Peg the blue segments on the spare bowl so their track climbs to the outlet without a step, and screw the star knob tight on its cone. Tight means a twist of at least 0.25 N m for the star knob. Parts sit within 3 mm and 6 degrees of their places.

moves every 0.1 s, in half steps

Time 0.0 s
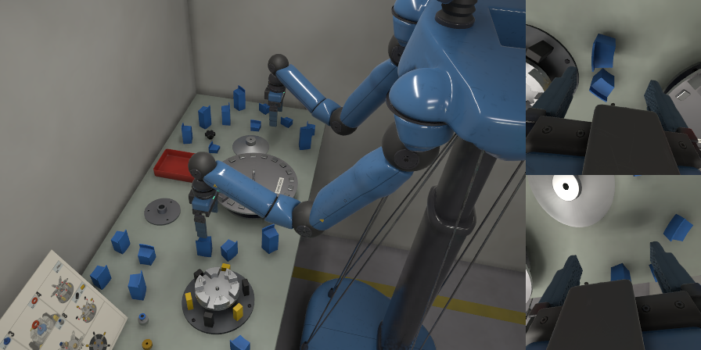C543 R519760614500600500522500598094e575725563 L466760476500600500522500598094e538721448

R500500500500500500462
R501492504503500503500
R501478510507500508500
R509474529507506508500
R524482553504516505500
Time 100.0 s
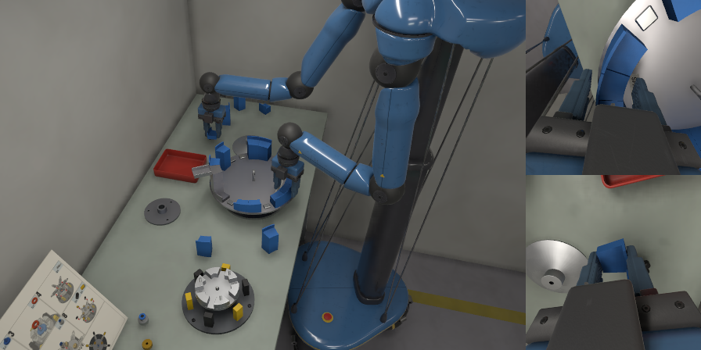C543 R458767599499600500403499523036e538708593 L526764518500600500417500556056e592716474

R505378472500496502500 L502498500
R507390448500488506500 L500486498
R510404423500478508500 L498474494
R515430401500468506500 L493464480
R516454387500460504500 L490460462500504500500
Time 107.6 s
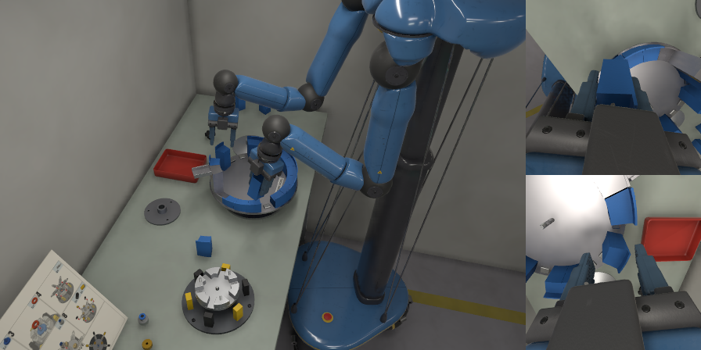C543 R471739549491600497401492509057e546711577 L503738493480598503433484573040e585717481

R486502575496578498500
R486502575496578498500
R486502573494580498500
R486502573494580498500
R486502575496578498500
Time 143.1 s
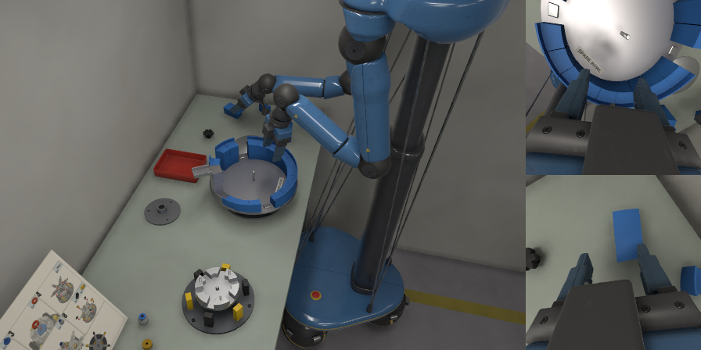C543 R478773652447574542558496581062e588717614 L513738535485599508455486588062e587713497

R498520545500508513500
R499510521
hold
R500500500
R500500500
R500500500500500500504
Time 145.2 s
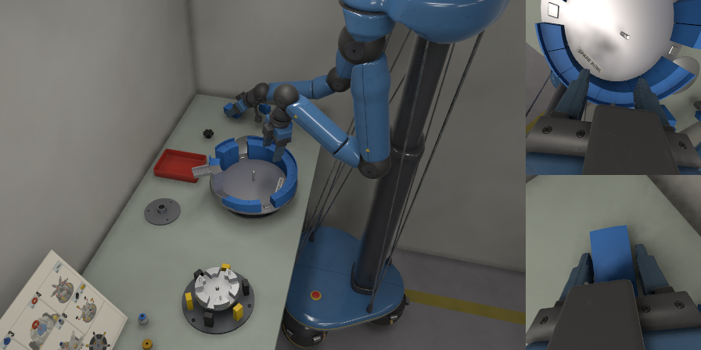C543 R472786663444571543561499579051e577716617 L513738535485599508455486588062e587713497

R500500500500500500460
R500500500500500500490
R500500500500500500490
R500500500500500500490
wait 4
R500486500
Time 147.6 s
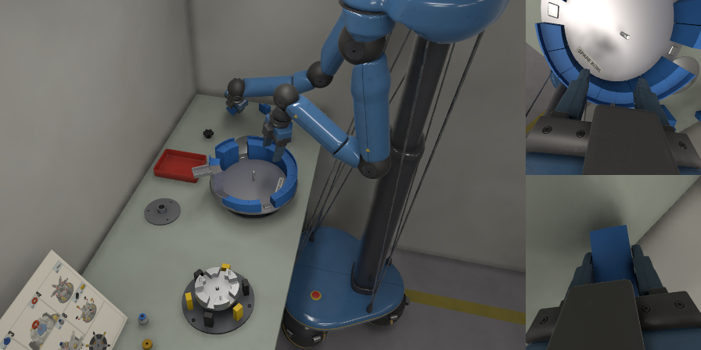C543 R476777660495577564426454549049e558711616 L513738535485599508455486588062e587713497

R508496493511460437500
R508498491507462439500
R508500491505466444500
R505502490503472453500
R503508491501484472500
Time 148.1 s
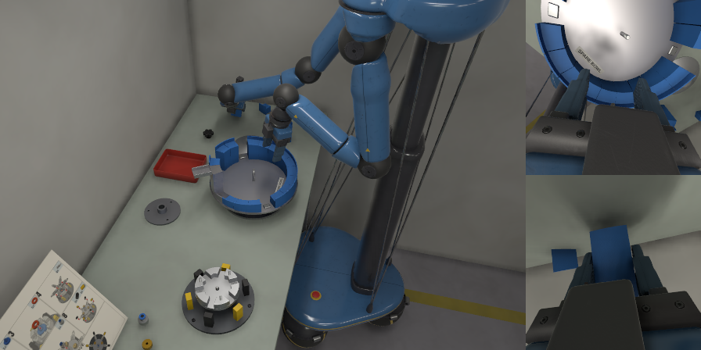C543 R478777657512571570402497519049e546706615 L513738535485599508455486588062e587713497

R504514492501494489500
R503510497499498496500
hold
R500500500
hold
hold
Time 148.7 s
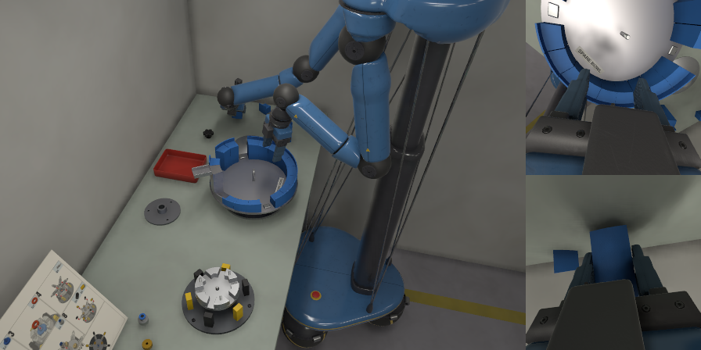C543 R479779657513571569402500518049e544705614 L513738535485599508455486588062e587713497

R499500498
R499504498
hold
R500502500
R500506500
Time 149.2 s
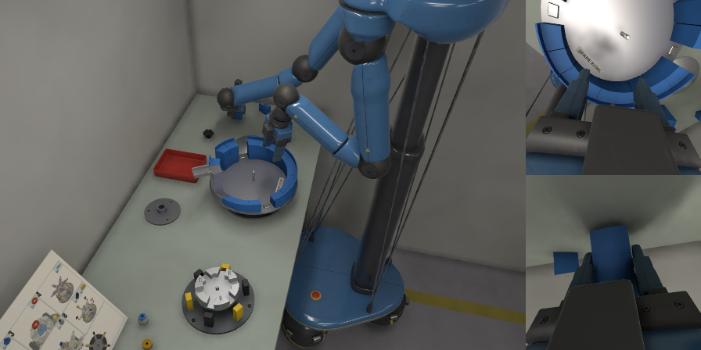C543 R478780656513571569402500518049e543704614 L513738535485599508455486588062e587713497

R500510500
R500510500
R500508500
hold
R502504499498500501517
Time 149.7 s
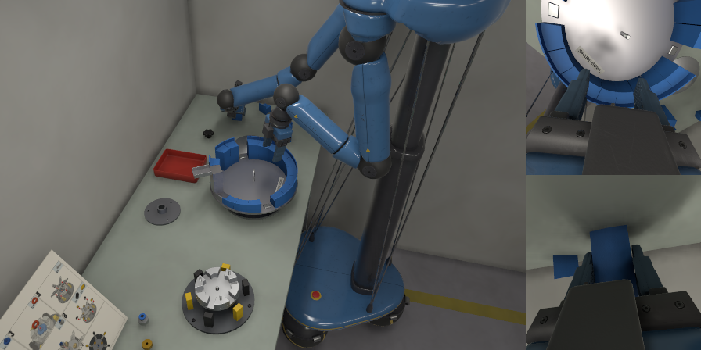C543 R478782656513571570402500518049e542703614 L514738535485599508455486588062e587713497

hold
R502502499
hold
hold
R500500500
R499498498
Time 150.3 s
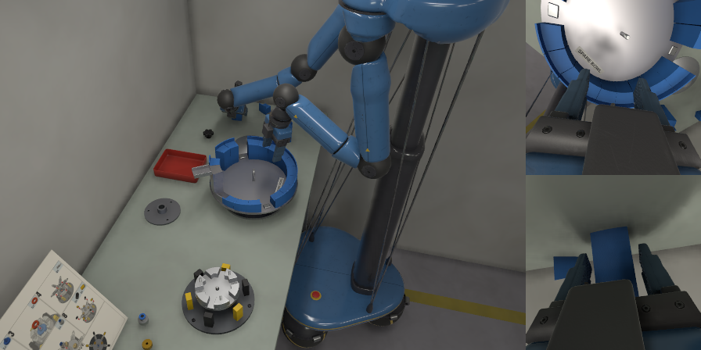C543 R478782656513571569402500518066e542704615 L513738535485599508455486588062e587713497

R499486492
R498474482
R496466476
R496462474
R496464476
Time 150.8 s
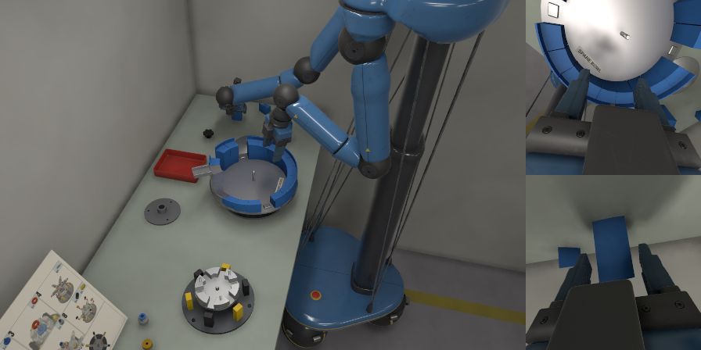C543 R478775651512571569402500518066e545705613 L513738535485599508455486588062e587713497

R497470478
R498484488
R499496498
hold
hold
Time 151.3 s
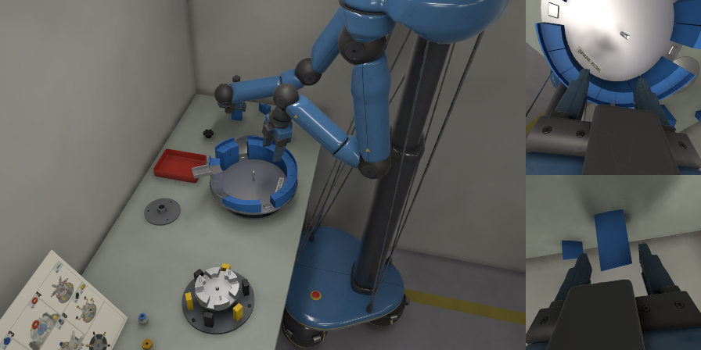C543 R477771649513571569402500518066e546706612 L513738535485599508455486588062e587713497

R507476496500500500490
R520456489501502502500
R545452477497516516500
R565458468494532532500
R568474465489548544500
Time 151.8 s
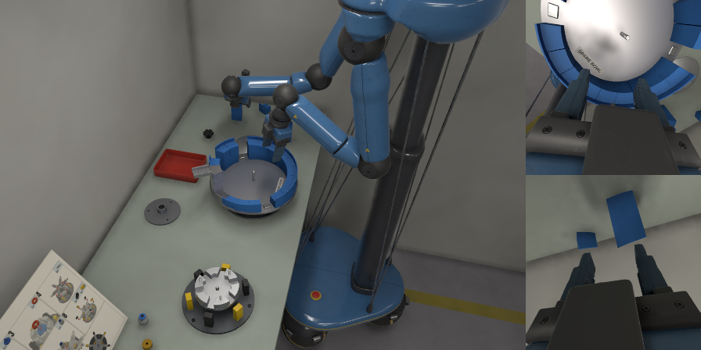C543 R485761644511575566405488530056e559711611 L513738535485599508455486588062e587713497

R563488467485560549500
R555496469483568550500
R549500471482572548500
R546502472481574546500
R546502472482574542500
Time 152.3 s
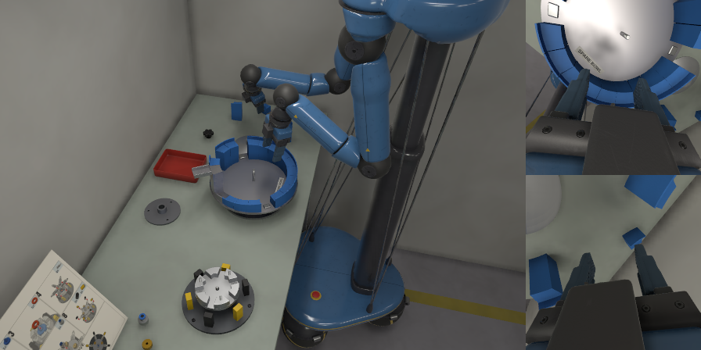C543 R500760635508589546455462581056e575716613 L513738535485599508455486588062e587713497

R546500472480576536500
R544500473480578534500
R544500473480578530500
R546500472479580526500
R548500472478582522500
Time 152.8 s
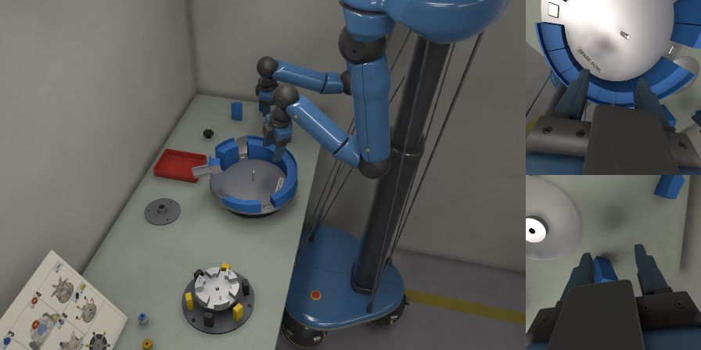C543 R513760628504597523533477591056e589717614 L513738535485599508455486588062e587713497

R551500469477580518500
R555498467477576514500
R556498467480570509500
R548498472485552505500
R534498481490530503500
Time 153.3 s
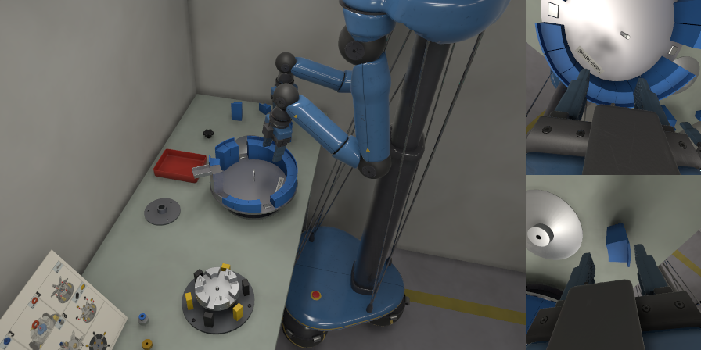C543 R527759619501600502585498553056e605715613 L513738535485599508455486588062e587713497

R518500490496512501500
hold
hold
hold
R501528502
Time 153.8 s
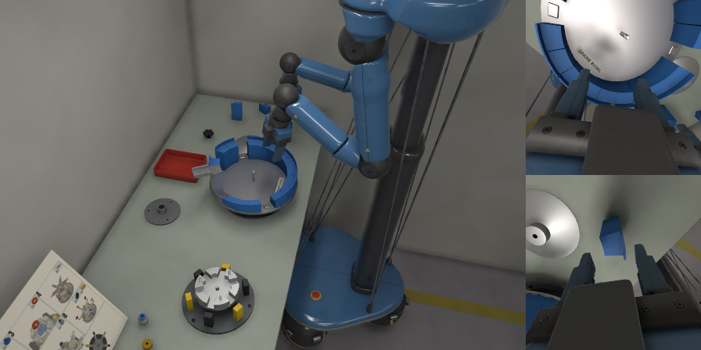C543 R529760618500600500588500548056e608715612 L513738535485599508455486588062e587713497

R501556502500502500500
R502570499
R500572500
R500560500
R500542500
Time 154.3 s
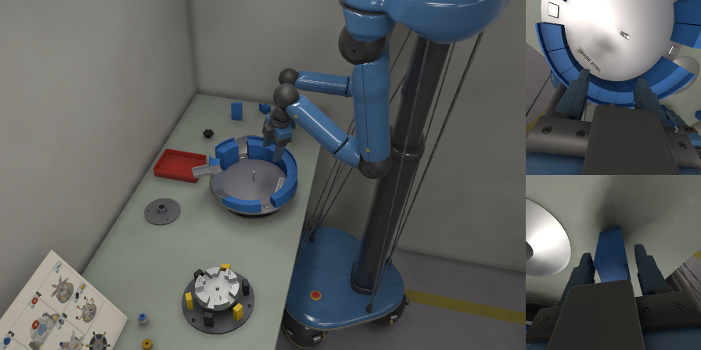C543 R529777618500600500588500547056e609715612 L513738535485599508455486588062e587713497

R500522500
hold
hold
R502498499500500500460
R500500500500500500460
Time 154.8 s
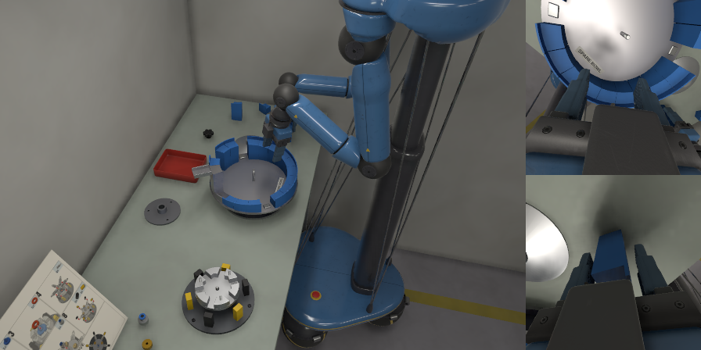C543 R529780618500600500588500547056e609715612 L513738535485599508455486588062e587713497

R500500500500500500460
R500498500500500500460
R500498500500500500460
hold
hold
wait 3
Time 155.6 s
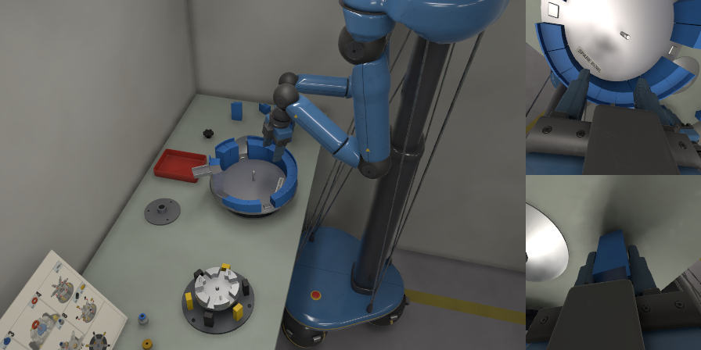C543 R529780618500600500588500547040e609715612 L513738535485599508455486588062e587713497

R499476498
R496446495
R487414487501498502500
R474390477499494504500
R455392460499478509500
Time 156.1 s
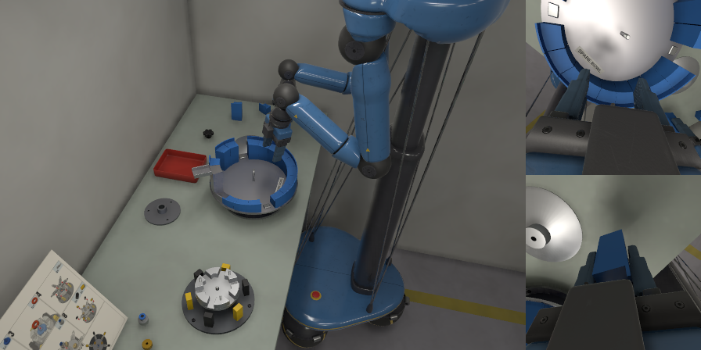C543 R526762615498600500587502549040e607715613 L513738535485599508455486588062e587713497

R440406446500458513500
R428428435502444514500
R424448430502434514500
R424460430503428510500
R427468431504424507500
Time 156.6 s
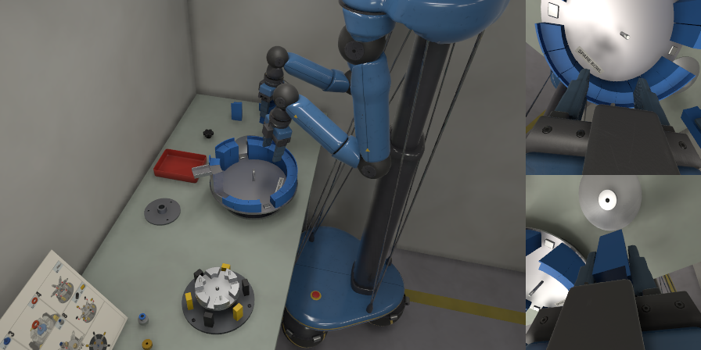C543 R508744598487599498548508587040e588717613 L513738535485599508455486588062e587713497

R431472432506422506500
R435472435508422506500
R435472437508422506500
R435472437510420505500
R435472437510420505500
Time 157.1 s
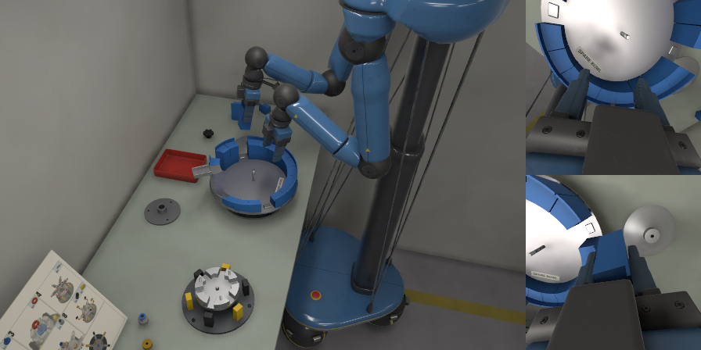C543 R489736580485599495474501597040e566713606 L513738535485599508455486588062e587713497

R435470435510422505500
R432470434509424503500
R429470433509426503500
R426470428509428501500
R425474426510434499500
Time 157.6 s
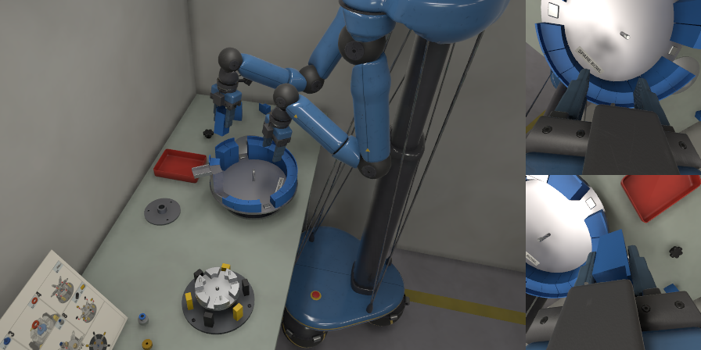C543 R469728561487599494417492555040e544702594 L513738535485599508455486588062e587713497

R431488430510448492500
R438506438509464489500
R460546461506480487500
R484588484505492490500
R499610498502500493500
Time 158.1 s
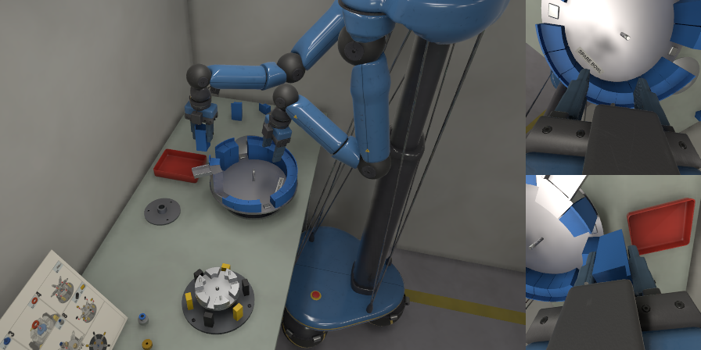C543 R456737547499600500404499526040e528686583 L513738535485599508455486588062e587713497

R503610503501502497500
R503588503
R503558501
R501528502
hold
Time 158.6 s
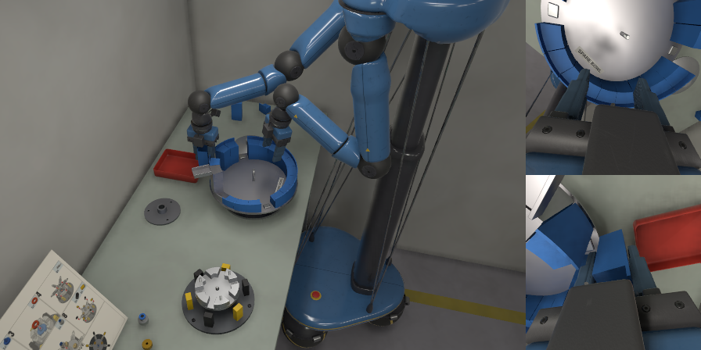C543 R456757548500600500404500527040e527684583 L513738535485599508455486588062e587713497

hold
hold
hold
R517502494
R534502489
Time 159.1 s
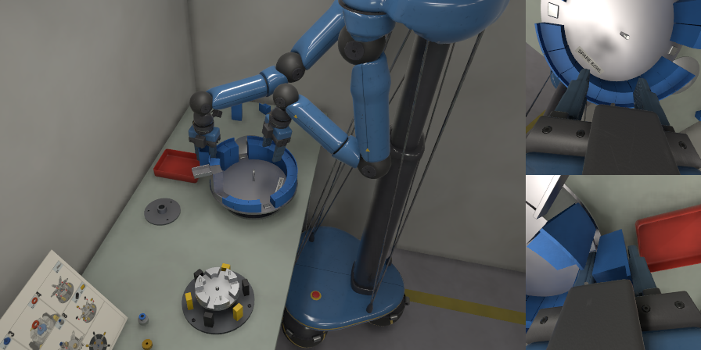C543 R459758547500600500404500527040e528686583 L513738535485599508455486588062e587713497

R541502489
R537502492
R531502492
R523502494
R511506496
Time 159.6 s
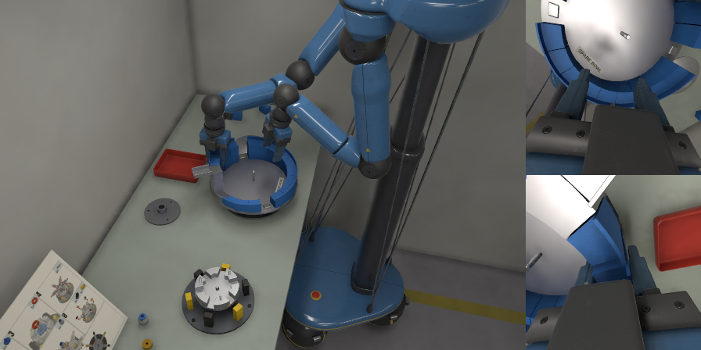C543 R467758545500600500404500527040e536693584 L513738535485599508455486588062e587713497

R506510498
R502512499
R500514500
R500512500
R502508499
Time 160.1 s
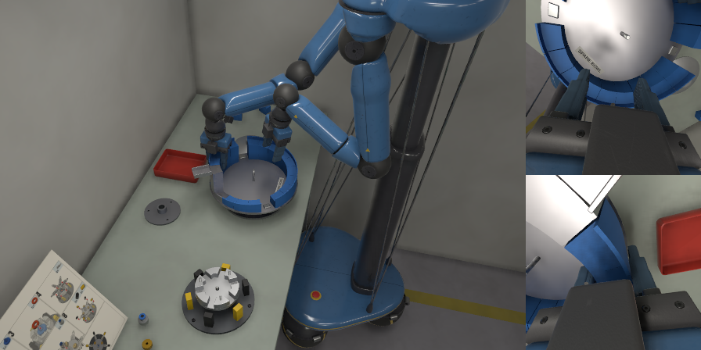C543 R467761544500600500404500527040e536693584 L513738535485599508455486588062e587713497

R503508501
hold
hold
R502504499500500500517
R502500499
hold
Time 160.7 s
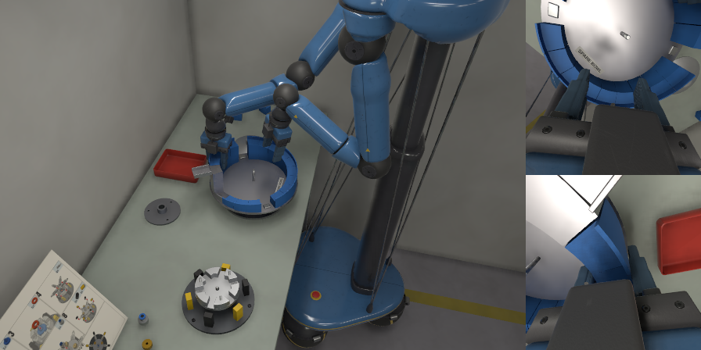C543 R467761544500600500404500527041e537694584 L513738535485599508455486588062e587713497

hold
hold
R500496500
R501476502
R500448506
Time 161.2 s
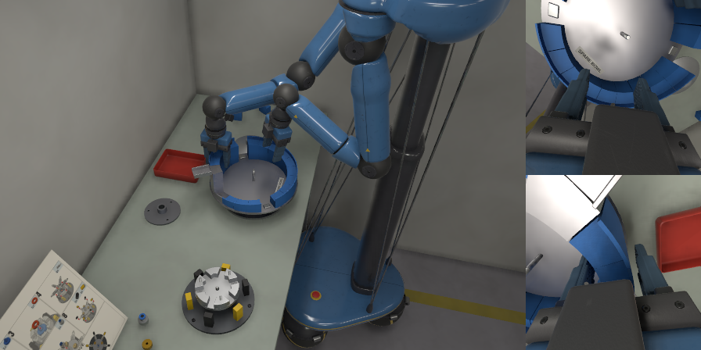C543 R468758545500600500404500527057e537694584 L513738535485599508455486588062e587713497

R500418519
R504400537500502500500 L501498502
R507416565500512500500 L497492516
R511446591500524500500 L490488535
R511484612501534497500 L480496568501506502500
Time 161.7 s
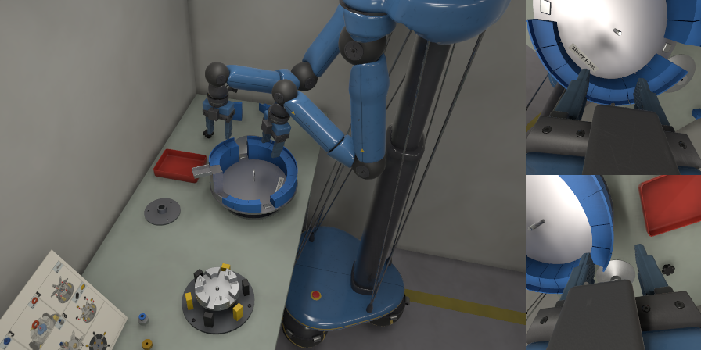C543 R469737561498600500408499539057e540699591 L512736540485598508455486588062e583714498

R511514623501542497500 L472506593499516503500
R510530625499548498500 L468512607498524501500
R510534621500554500500 L469516611497532499500
R511534618502558499500 L471520611495538497500
R513532616502558499500 L472520608492542494500
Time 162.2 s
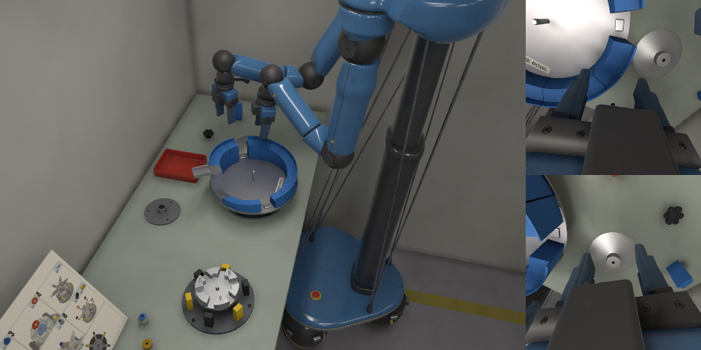C543 R472746595500600500438500578057e548707606 L504741570488599508482490598062e563717511

R514532613500558500500 L474520605491542492500
R513532616500558500500 L472522606493540492500
R511534616502558499500 L472536602492538490500
R511534618502556499500 L474550595491534490500
R511534618500552500500 L478572581493524492500
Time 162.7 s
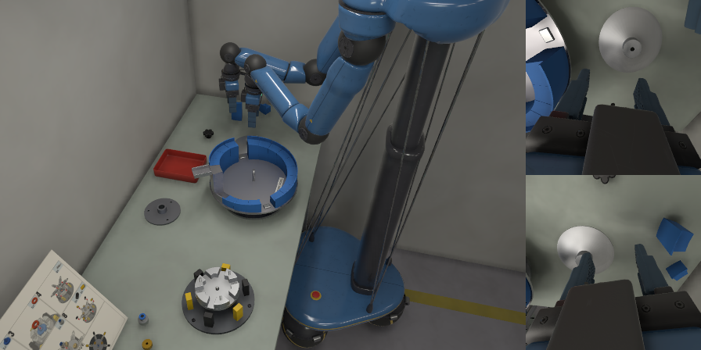C543 R475755627500600500488500599057e554709617 L496751598498600501516499599062e546711533

R513532618500546500500 L483588563496514495500
R512530614502538499500 L490594539
R510526602502530499500 L494590521
R508520575502520499500 L496568508
R505512547503510501500 L498542501
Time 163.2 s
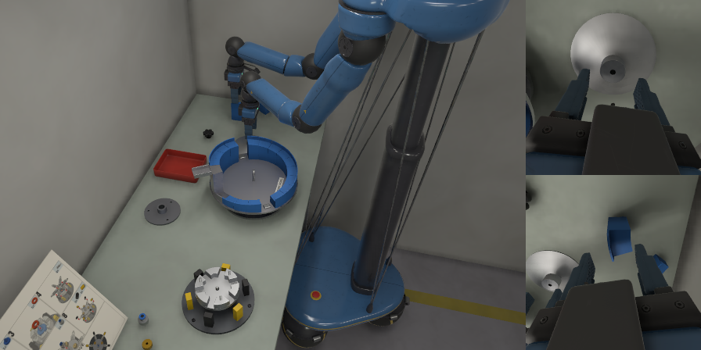C543 R478763654500600500517500598057e553708626 L494773606500600499520501598062e541707542

R501504521 L499520498
hold
R500498500
R500498500500500500500 L500500500
R500504500 L500504500500502500500
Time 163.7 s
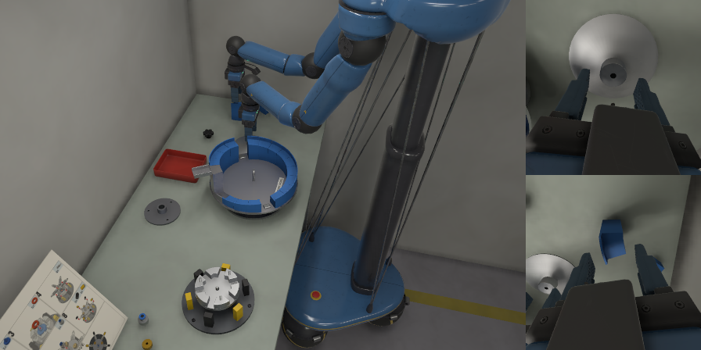C543 R478763655500600500518500598057e553708627 L494775605500600500520500598062e541707541

R500528500 L500520500
R500554500 L500536500
R502568499 L500538500
R500570500 L500530500500500500460
R500560500 L502516499500500500460
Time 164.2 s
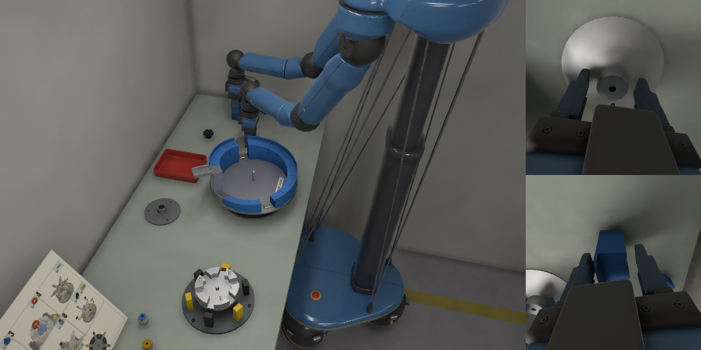C543 R478779655500600500518500598057e552708627 L494784606500600500520500598062e540706543

R502542499 L502504499500500500460
R502520499
L502500499500500500460
R499500498 L502500499500500500460
R499500498500500500460
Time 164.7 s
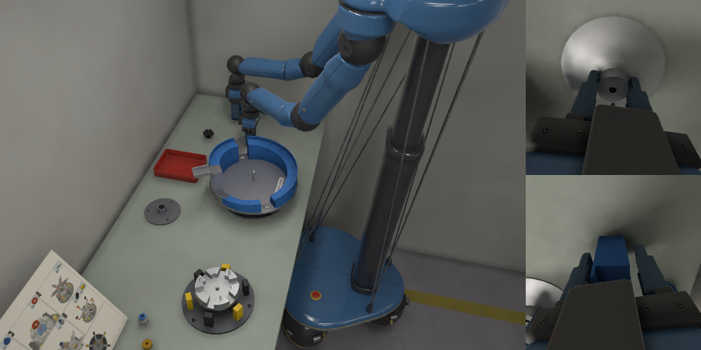C543 R478783655500600500518500598057e551707628 L494784606500600500520500598040e540706543

R500500500500500500460
R500498500500500500460
R502498499
R502498499500500500460
hold
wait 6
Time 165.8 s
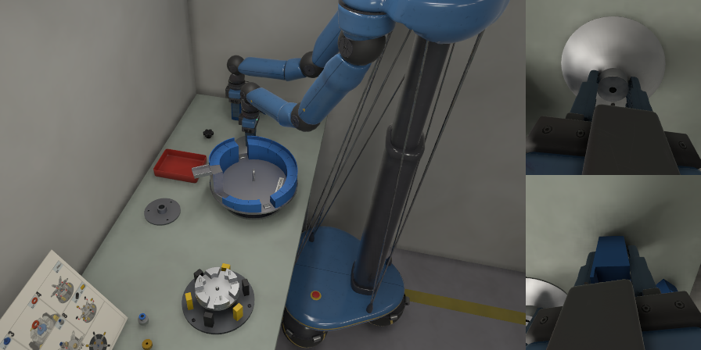C543 R478783655500600500518500598039e551707628 L494784606500600500520500598040e540706543

R508484504 L502486499
R515468508500504500500 L502470499
R523466511500522500500 L501440502
R527470512500542500500 L506416498
R525476511500560500500 L511404496
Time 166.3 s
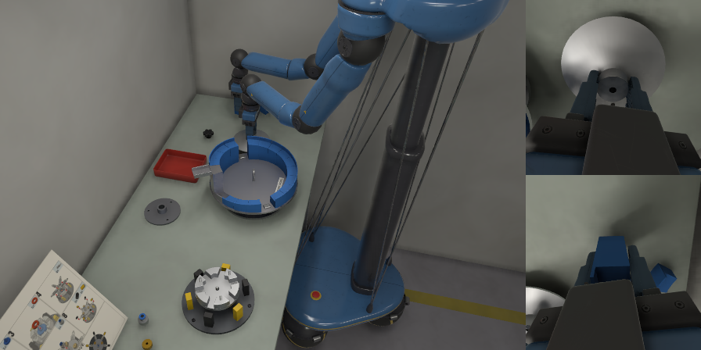C543 R482777658500600500534500594039e556710627 L495773605500600500521500598040e542708541

R522482510500572500500 L517404494503500501500
R520486508500576500500 L521404493508498504500
R518488509500576500500 L525406492513498508500
R518486509500578500500 L530410488518500511500
R517486507500576500500 L535414486518500511500
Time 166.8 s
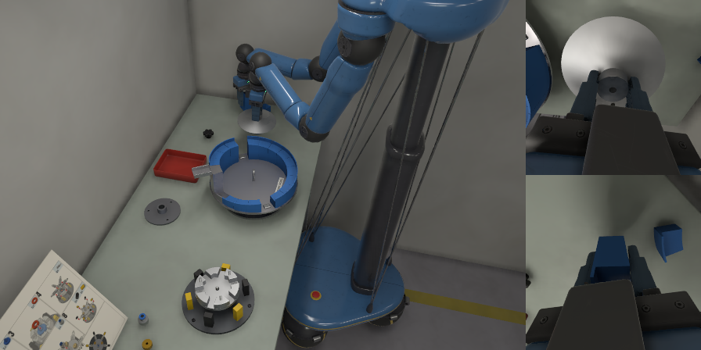C543 R488773660500600500588500548039e560711627 L501748603495599509520492598040e548711534

R520486508500572500500 L536424488516500510500
R520486508500564500500 L532440489511500507500
R517490507500546500500 L523458493508500504500
R513492506500528500500 L513474496
R508496504500514500500 L506486498
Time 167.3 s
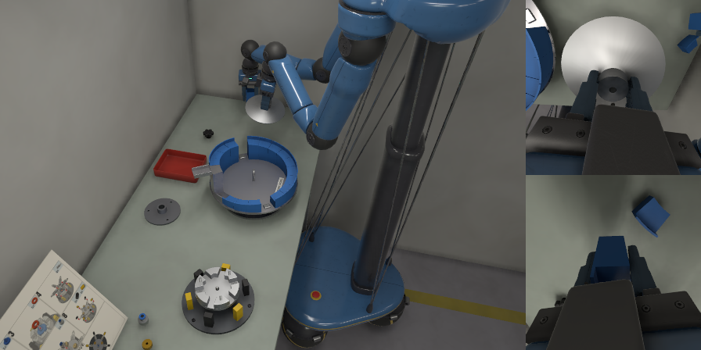C543 R492770662500600500600500499039e564712626 L509734600489598518521484597040e552713529

hold
hold
L502496499501500502500
R500498500
hold
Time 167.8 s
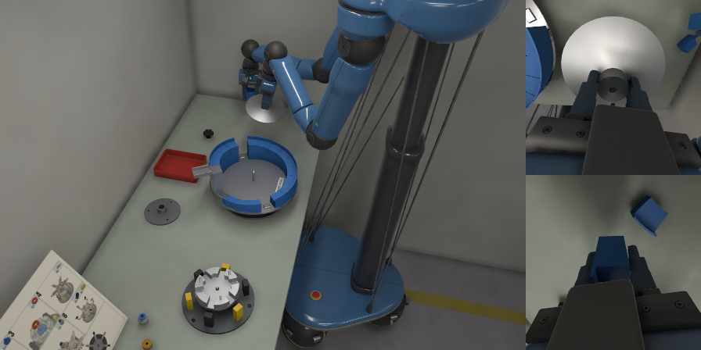C543 R492770663500600500600500497039e564712626 L509734600489598518521484597040e552713529

hold
L499496498
B500503503
B500512512
B499526525
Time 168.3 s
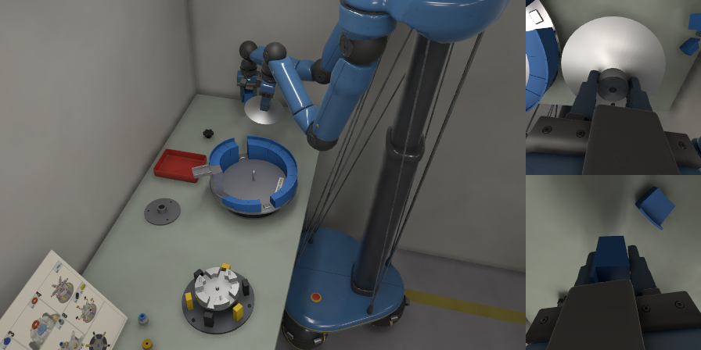C543 R489770658500600499600500500039e562712624 L507734596488598517518485597040e552713526

B498538537
B497546545
B496550549
L502494491 B496550549
B497545545
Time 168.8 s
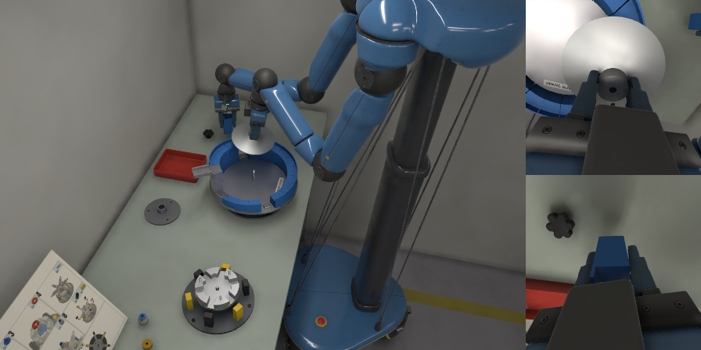C543 R470769609500600501598500517039e549712592 L498734551486598516501484599040e555713495

B498536536
B498524525
B499511512
hold
hold
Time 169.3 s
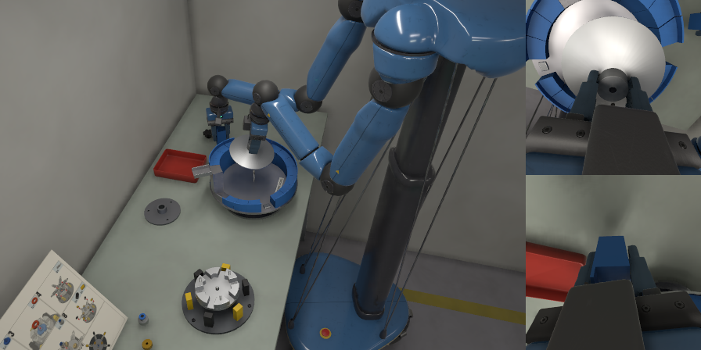C543 R466769593500600500597500523039e544712577 L498733537484598515495484599040e559713480

hold
hold
hold
R509492487500510500500 L483490489500498500500
R519490483500524500500 L457484488500496500500
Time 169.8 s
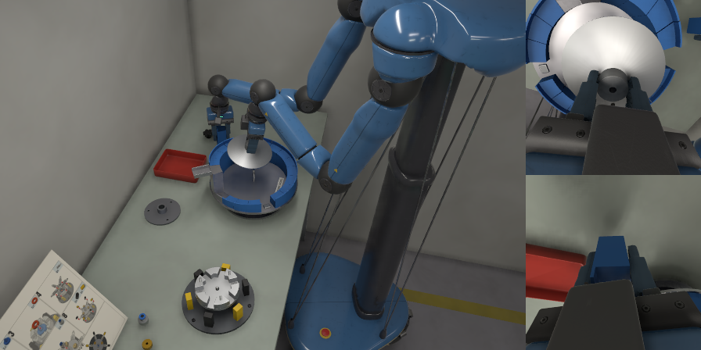C543 R467769592500600500598500518039e545712577 L495733536485598514494485599040e558713481

R525488479500542500500 L425476488502492500500
R527486477500558500500 L399470483502486498500
R527486477500568500500 L387466478500482496500
R527488475500572498500 L386466474498480496500
R525486475500572498500 L388466472496478494500
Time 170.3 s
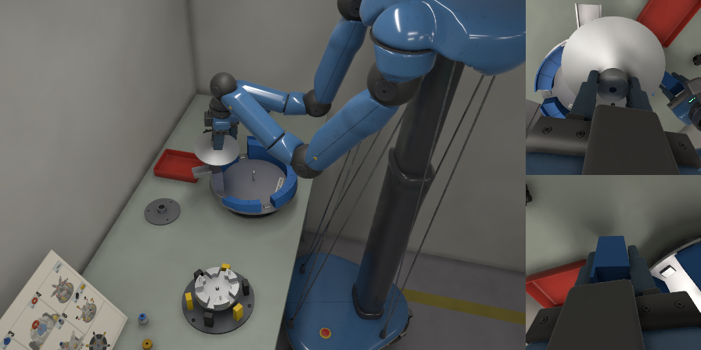C543 R474765586500600500591500459039e552714575 L466726531487598511479486597040e538705487

R527486475500570500500 L388464472493476490500
R527486477500570500500 L390464474491476488500
R527486477500570500500 L393464476491478486500
R527486477500564500500 L397466477491484486500
R527488477500556500500 L407468479493488490500
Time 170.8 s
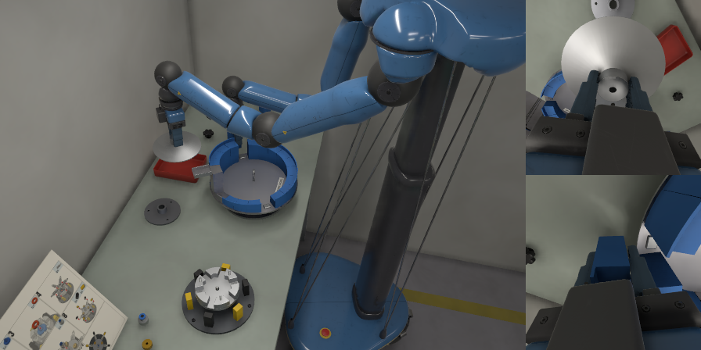C543 R481762579500600501549500413039e559716573 L436718524499600502459498591040e511682492

R523488479500540500500 L435476485496492496500
R519490485500524500500 L461482490498496500500
R512494491 L486488497
L498492500
L502494502500500500500
